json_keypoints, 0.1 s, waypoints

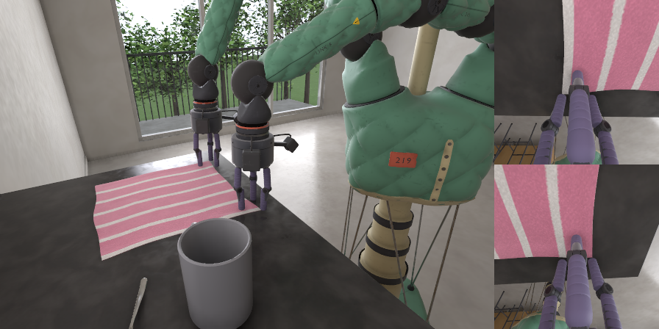R 271 -560 13, 2 -2 -100, -28 -96 2, 40. L 453 -378 13, 2 -2 -100, -28 -96 1, 39. Camera 947 -228 333, -87 -28 -41, -29 96 -3
{"right": {"points": [268.6, -557.5, 132.9, 278.8, -531.4, 12.4, 262.3, -589.0, 13.5]}, "left": {"points": [450.3, -376.2, 133.1, 444.4, -406.4, 13.4, 460.8, -349.6, 12.8]}}

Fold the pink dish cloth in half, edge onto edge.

{"right": {"points": [269.0, -557.4, 129.9, 278.3, -536.2, 9.5, 264.2, -584.1, 10.3]}, "left": {"points": [450.0, -376.6, 129.4, 445.4, -402.3, 9.7, 459.1, -354.9, 9.2]}}
